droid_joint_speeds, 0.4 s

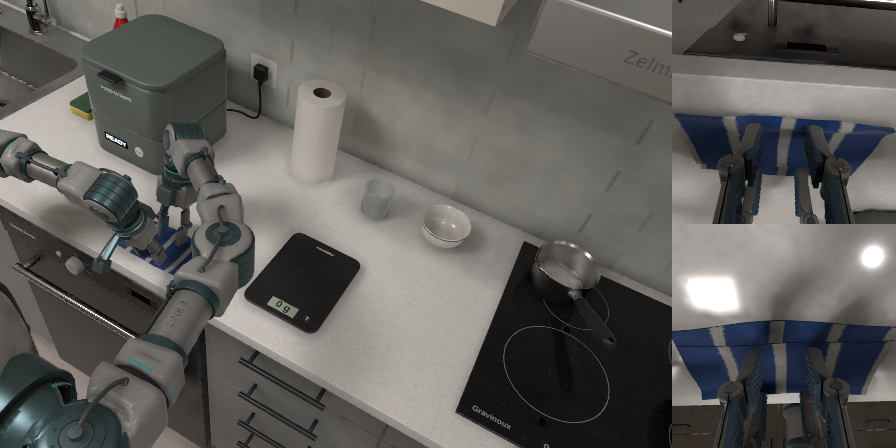R joints 90 -4 -92 50 103 -97 -126, 518 62 26, -30 -1 -95, 2 -100 0, 36. L joints 84 30 -86 118 65 -93 89, 452 64 26, 30 0 -95, -3 100 0, 36. Torso joints 351. Base. Camera -93 -518 931, 66 24 -71, 46 -88 14

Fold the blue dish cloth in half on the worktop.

[-0.01, -0.01, 0.00, 0.00, -0.01, 0.00, -0.01, 0.63, -0.01, 0.00, -0.01, -0.01, -0.01, 0.01, 0.00, 0.62, 0.000, 0.000, 0.000, 0.000]
